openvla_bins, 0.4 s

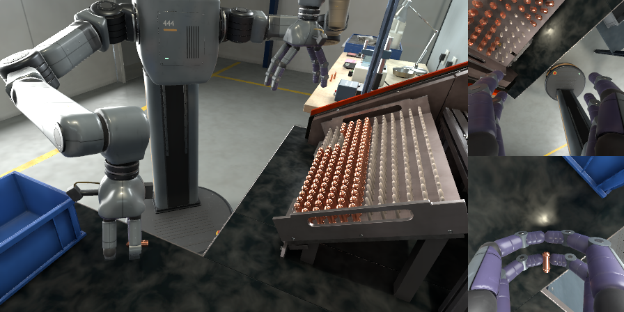R -234 196 621, -14 92 38, -33 -40 85, 0, tips 22 -10 155, 22 7 155, -22 15 156, -22 -15 156. L 194 -231 925, -7 85 51, -93 13 -33, 151, tips 22 88 176, 22 -88 176, -22 -88 176, -22 88 176. Camera 546, 7 -86 -51

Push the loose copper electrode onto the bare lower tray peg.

139 112 110 104 112 130 0 128 128 128 128 128 128 128 128 128 128 128 128 128 128 128 128 128 128 255 128 128 128 128 128 128 128 128 128 128 128 128
